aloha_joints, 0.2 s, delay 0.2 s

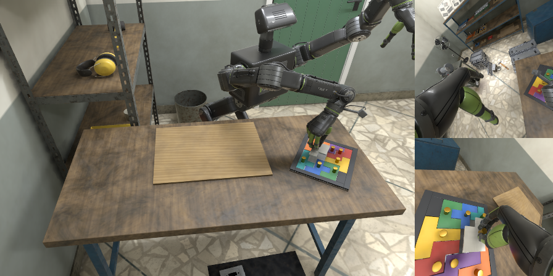R joints 119 8 -119 82 104 -104 151, 498 -108 913, 3 1 -100, 1 -100 -1, 5, tips 15 36 124, 23 56 125, 6 57 125, -10 43 56, -22 42 51. L joints 129 16 -66 47 75 -109 30, 533 151 1264, 0 -1 -100, -100 0 0, 96, tips 15 12 123, 21 -106 124, 4 -106 125, -13 -107 122, -28 -104 102. Torso joints 280. Base. Camera 989 -946 1687, -64 41 -64, 54 84 -1
[2.246, 0.274, -1.159, 0.828, 1.305, -1.894, 0.522, 1.00, 0.015, 0.012, 0.123, 0.021, -0.106, 0.124, 0.004, -0.106, 0.125, -0.013, -0.107, 0.122, -0.028, -0.104, 0.102, 2.078, 0.143, -2.072, 1.428, 1.822, -1.823, 2.643, 0.05, 0.015, 0.036, 0.124, 0.023, 0.056, 0.125, 0.006, 0.057, 0.125, -0.010, 0.043, 0.056, -0.022, 0.042, 0.051, 0.280, 0.000, 0.000, 0.000]

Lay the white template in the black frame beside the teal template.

[2.246, 0.275, -1.159, 0.829, 1.305, -1.894, 0.522, 1.00, 0.015, 0.012, 0.123, 0.021, -0.106, 0.124, 0.004, -0.106, 0.125, -0.013, -0.107, 0.122, -0.028, -0.104, 0.102, 2.047, 0.132, -2.093, 1.449, 1.773, -1.800, 2.618, 0.00, 0.014, 0.049, 0.119, 0.022, 0.051, 0.123, 0.006, 0.048, 0.121, -0.011, 0.043, 0.055, -0.022, 0.042, 0.051, 0.280, 0.000, 0.000, 0.000]
